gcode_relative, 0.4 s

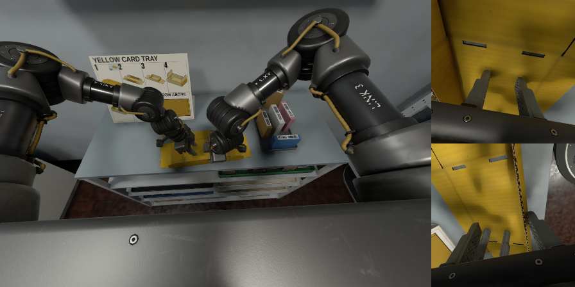R 408 2 59, 31 23 -92, -94 -7 -34, 70. L 449 78 17, 2 -34 -94, 100 3 1, 39. Base. Head -3 58. Camera 117 -3 588, 53 -3 -85, -5 -100 0

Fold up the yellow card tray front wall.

T1 G91 G1 X-8.2 Y-0.7 Z-2.3 A0.0 B0.0 C0.0 S70.0
T2 G91 G1 X0.0 Y0.0 Z0.0 A0.0 B0.0 C0.0 S39.7
